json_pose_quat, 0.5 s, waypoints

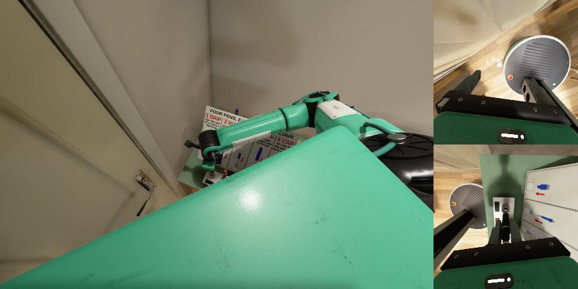R 396 -140 946, 0 0 -100, 79 -61 0, 17. L 130 289 706, 0 0 -100, 0 -100 0, 110. Base. Head -26 60. Camera 112 -29 1673, 45 -22 -87, -43 -90 0
{"right": {"position": [0.396, -0.140, 0.946], "rotation": [0.002, 0.898, 0.441, 0.001], "gripper": 0.017}, "left": {"position": [0.130, 0.289, 0.706], "rotation": [0.000, 1.000, 0.000, 0.001], "gripper": 0.110}, "base": [0.000, 0.000, 0.000], "head": [-0.450, 1.050]}

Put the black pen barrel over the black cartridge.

{"right": {"position": [0.396, -0.141, 0.941], "gripper": 0.000}}
